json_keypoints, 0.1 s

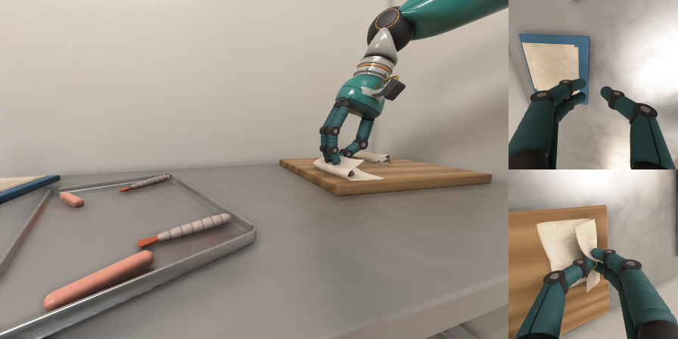R 497 -296 904, 5 35 -93, 12 93 36, 0, tips 0 -6 147, 12 5 148, -12 6 148. L 507 311 935, 21 0 -98, -98 1 -21, 21, tips 0 20 145, 12 -19 147, -12 -18 147. Base. Head -18 12. Camera 184 -29 959, 93 -30 -21, -31 -95 0
{"right": {"points": [492.0, -339.0, 1016.1, 496.2, -305.7, 900.5, 498.7, -287.2, 907.6], "thumb": [0.0, -6.2, 146.9], "index": [11.5, 4.9, 147.8], "middle": [-11.5, 6.3, 148.3]}, "left": {"points": [481.7, 311.9, 1052.1, 486.7, 311.6, 930.5, 526.6, 311.1, 939.0], "thumb": [0.0, 19.5, 145.4], "index": [11.5, -18.6, 146.9], "middle": [-11.5, -18.3, 146.9]}, "base": [0.0, 0.0, 0.000], "head": [-0.313, 0.209]}

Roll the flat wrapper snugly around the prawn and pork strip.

{"right": {"points": [492.2, -339.9, 1016.9, 496.2, -307.5, 901.0, 498.7, -289.0, 908.0], "thumb": [0.0, 3.3, 142.5], "index": [11.5, -2.8, 144.2], "middle": [-11.5, -2.7, 144.5]}, "left": {"points": [481.7, 311.9, 1052.0, 486.6, 311.6, 930.4, 526.7, 311.1, 938.9], "thumb": [0.0, 19.2, 145.5], "index": [11.5, -18.8, 147.1], "middle": [-11.5, -18.4, 146.9]}, "base": [0.1, -0.1, 0.000]}
